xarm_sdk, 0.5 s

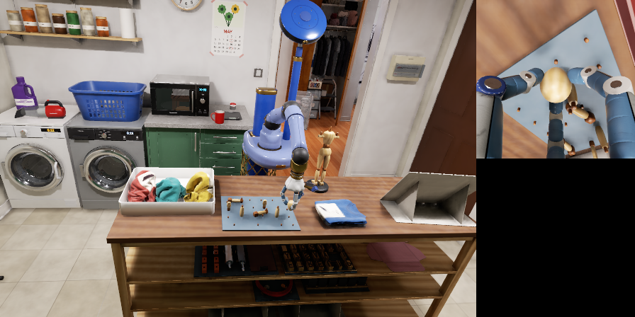R 658 -41 88, 0 0 -100, 39 -92 0, 32, tips 0 -24 146, 21 12 146, -20 12 146. Base. Camera 1718 -512 860, -88 17 -44, 15 99 7
arm.set_servo_cartesian([657.6, -40.8, 88.2, 179.9, 0.1, 22.8])
arm.set_gripper_position(192)
arm.move_thumb(0.0, -24.0, 146.4)
arm.move_index(21.1, 12.1, 146.1)
arm.move_middle(-20.3, 12.3, 145.9)
base.move(0.0, 0.0, 0.0)

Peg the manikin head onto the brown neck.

arm.set_servo_cartesian([612.1, -0.6, 150.5, 179.8, 0.1, 22.8])
arm.set_gripper_position(102)
arm.move_thumb(0.0, -17.3, 143.8)
arm.move_index(11.1, 8.1, 142.1)
arm.move_middle(-12.1, 7.1, 142.5)
base.move(0.2, 0.0, 0.0)
